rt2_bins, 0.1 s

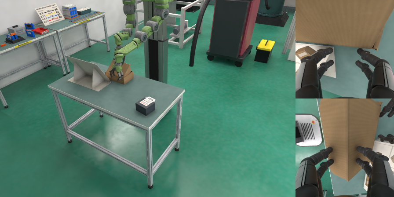R 517 -28 152, 10 0 -100, 100 1 10, 59, tips 18 -38 147, 18 38 147, -18 38 147, -18 -39 146. L 677 49 81, 0 -26 -97, -1 97 -26, 60, tips 18 39 147, 18 -38 147, -18 -38 146, -18 38 146. Base. Camera 2087 1402 1182, -67 -47 -58, -56 83 -3

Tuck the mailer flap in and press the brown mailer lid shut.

0 131 128 125 128 121 128 135 128 128 128 128 128 128 128 128 128 128 128 128 128 128 128 128 128 128 133 128 128 128 128 128 128 128 128 128 128 128 128 128 128 128
